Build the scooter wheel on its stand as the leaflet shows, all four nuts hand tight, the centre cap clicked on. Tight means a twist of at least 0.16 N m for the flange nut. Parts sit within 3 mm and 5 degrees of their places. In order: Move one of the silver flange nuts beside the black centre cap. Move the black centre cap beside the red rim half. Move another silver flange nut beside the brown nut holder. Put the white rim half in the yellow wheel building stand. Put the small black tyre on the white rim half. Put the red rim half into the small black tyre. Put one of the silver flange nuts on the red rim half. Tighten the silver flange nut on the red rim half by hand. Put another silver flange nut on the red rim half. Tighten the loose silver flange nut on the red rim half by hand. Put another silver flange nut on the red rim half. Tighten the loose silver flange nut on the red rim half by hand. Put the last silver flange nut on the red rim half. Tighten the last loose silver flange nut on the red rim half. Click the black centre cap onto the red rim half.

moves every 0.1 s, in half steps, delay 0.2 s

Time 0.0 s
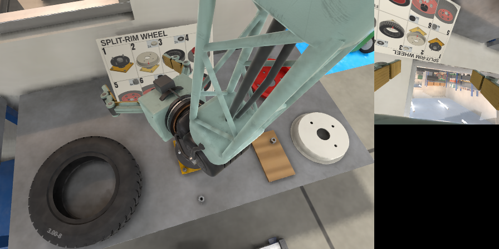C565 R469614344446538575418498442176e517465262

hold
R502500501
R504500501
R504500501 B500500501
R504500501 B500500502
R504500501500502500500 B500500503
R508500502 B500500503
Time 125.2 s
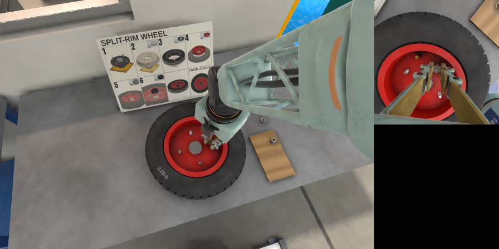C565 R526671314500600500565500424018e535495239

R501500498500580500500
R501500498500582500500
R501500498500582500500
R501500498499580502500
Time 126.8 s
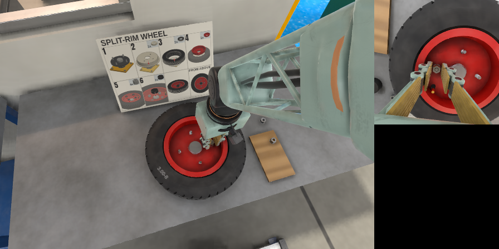C565 R526671314500600500405500467027e535495239

R500500500498422499500
R500500500498420499500
R499500502500420500500
R500500500500422500500
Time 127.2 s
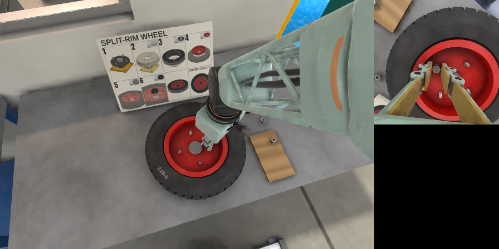C565 R526671314500600500433500426027e535495239

R500500500500422500500
R500500500500422500500
R500500500500422500500
R500500500500420500500
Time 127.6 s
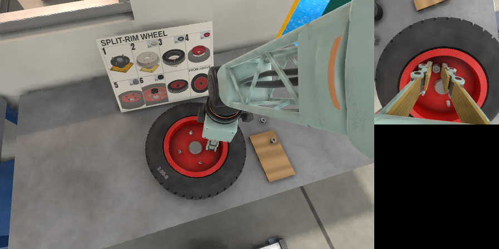C565 R526671314500600500488500401027e535496239

R500500500500420500500
R500500500500422500500
R500500500500422500500
R500500500500422500500
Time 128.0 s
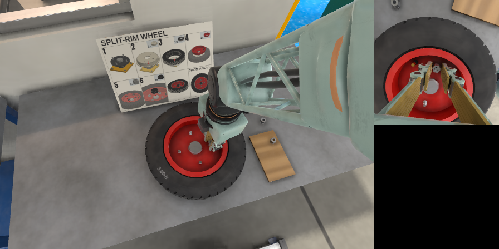C565 R526671314500600500547500412027e535495239

R500500500500422500500
R500500500498422499500
R500500500498422499500
R500500500500420500500
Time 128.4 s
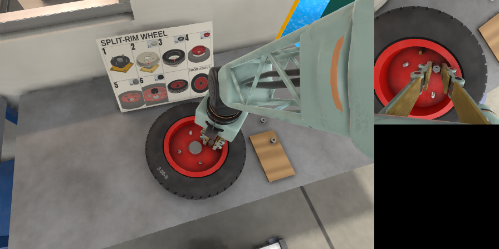C565 R526671314500600500589500454027e535495239

R500500500500420500500
R500500500500422500500
R500500500500422500500
R502500501500422500500
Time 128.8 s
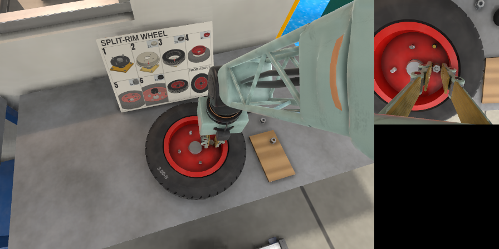C565 R526671314500600500599500514027e535496239

R500500500500422500500
R500500500500420500500
R500498500500422500500
R500500500500422500500
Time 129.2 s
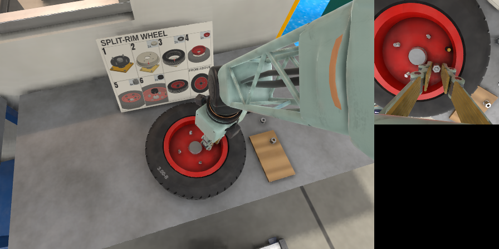C565 R526671314500600500574500568027e535496239

R500500500500422500500
R500500500500444500500
R500500500500478500500
hold
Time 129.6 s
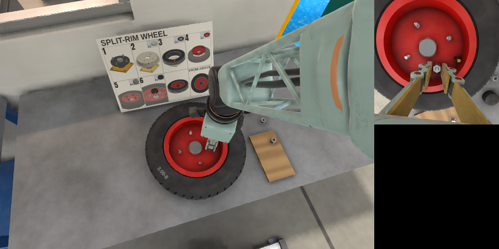C565 R526671314500600500524500597027e535495239

R500500500500502500483
hold
hold
hold
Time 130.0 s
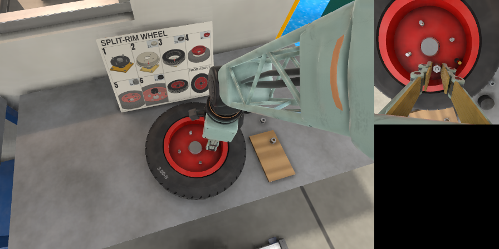C565 R526671314500600500520500598024e535495239

hold
R501500498500524500500
R501500498500558500500
R500500500500576500500
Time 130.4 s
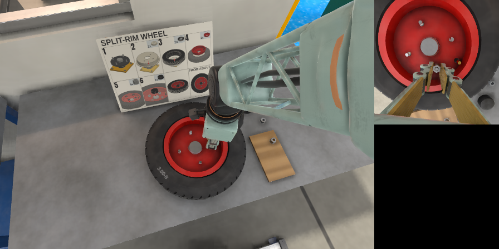C565 R526671314500600500522500598018e535495239

R500500500500580500500
R500500500500580500500
R500500500500578500500
R500500500500578500500
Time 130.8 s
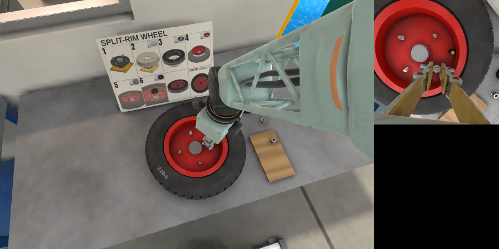C565 R526671314500600500571500570018e535495239

R500500500500580500500
R500500500500580500500
R500500500500578500500
R502500501500578500500
